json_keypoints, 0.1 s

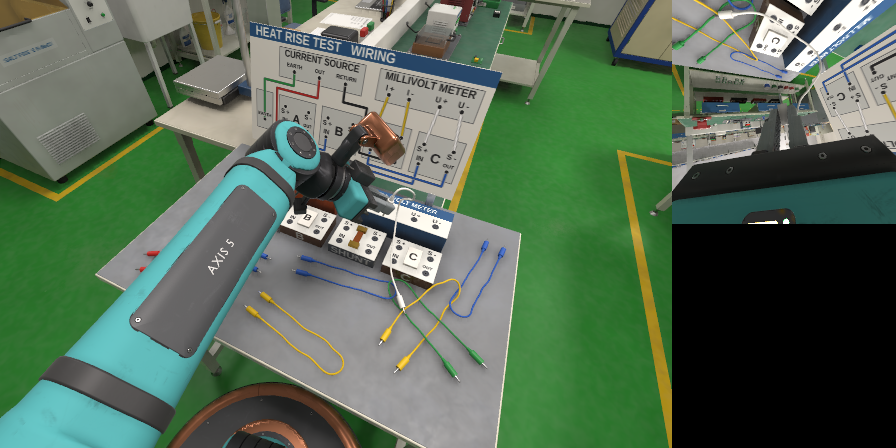R 488 -173 1060, 38 -68 -63, 87 49 0, 12. Camera 67 -167 1484, 64 13 -76, 21 -98 2
{"arm": {"points": [442.0, -92.2, 1135.4, 474.2, -181.3, 1060.0, 501.8, -165.7, 1060.0]}}

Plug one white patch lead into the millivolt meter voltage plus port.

{"arm": {"points": [496.9, -120.6, 1066.4, 541.3, -213.8, 1004.5, 558.5, -203.5, 1004.6]}}
